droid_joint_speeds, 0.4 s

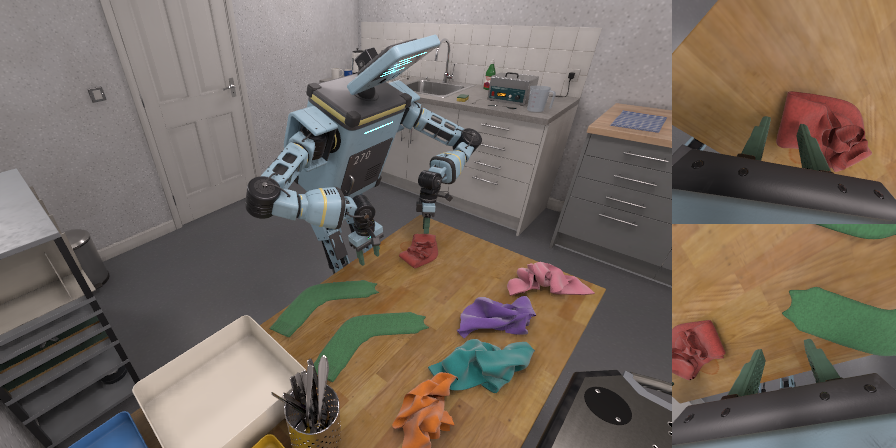R joints 87 72 -91 129 72 -69 70, 345 -288 859, 3 14 -99, -20 -97 -14, 55. L joints 84 33 -100 120 52 -74 130, 344 75 797, 10 -14 -99, 59 -79 17, 38. Torso joints 459. Base. Camera 999 -1062 1651, -61 58 -54, 71 70 -4

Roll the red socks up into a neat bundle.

[-0.02, 0.24, 0.04, -0.04, 0.12, 0.06, -0.30, 0.50, -0.16, 0.01, -0.04, -0.11, -0.28, 0.22, -0.01, 0.65, 0.000, 0.000, 0.000, 0.000]
